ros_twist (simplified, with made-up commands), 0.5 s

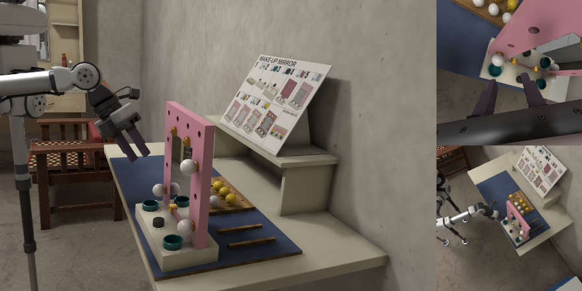R 690 -292 201, 56 2 -83, 73 -48 48, 41. Base. Camera 909 -1170 501, -2 96 -28, 100 4 7

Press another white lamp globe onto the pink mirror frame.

twist: {linear: {x: 0.081, y: 0.212, z: -0.073}, angular: {x: -0.68, y: 0.43, z: 0.67}}
gripper: {position: 0.041}
cmd_vel: {linear: {x: 0.000, y: 0.000}, angular: {z: 0.000}}
